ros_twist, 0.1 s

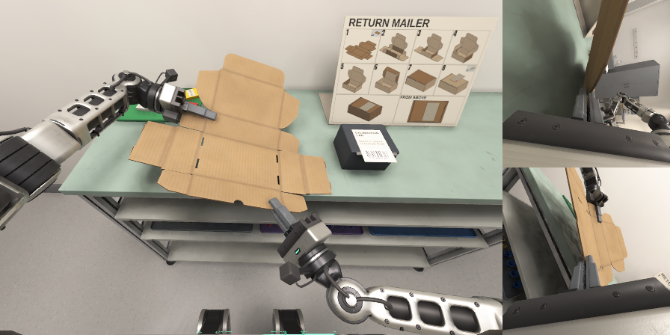R 329 -52 37, 85 52 -3, 22 -30 93, 3. L 558 106 105, -9 -94 -34, -52 -25 82, 2. Base. Head 0 52. Camera 115 0 444, 62 0 -78, 0 -100 0

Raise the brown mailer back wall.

right_twist: {linear: {x: 0.035, y: -0.015, z: 0.044}, angular: {x: 0.03, y: 0.95, z: 0.32}}
right_gripper: {position: 0.000}
left_twist: {linear: {x: -0.023, y: -0.013, z: 0.043}, angular: {x: -0.04, y: -1.14, z: -0.34}}
left_gripper: {position: 0.000}
cmd_vel: {linear: {x: 0.000, y: 0.000}, angular: {z: 0.00}}
head: {pan: 0.00, tilt: 0.00}
